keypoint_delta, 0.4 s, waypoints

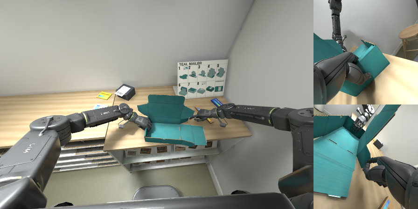R 282 610 397, -16 98 7, -91 -18 38, 0, tips 28 65 79, 25 92 102, 4 33 54, -9 32 49, -18 31 46. L -68 617 331, 23 97 -6, -95 24 21, 3, tips 13 -35 103, 16 -51 105, 3 -50 104, -11 -51 101, -23 -50 91. Base. Head -3 48. Camera 1512, 0 74 67, 100 0 0

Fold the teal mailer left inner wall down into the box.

R510500502500500499499500498t500500500i500499500m500500500r500501500l500500501 L501500490505498499496500501t500479490i501517493m501506498r500500500l501502499 B500500500 E499500
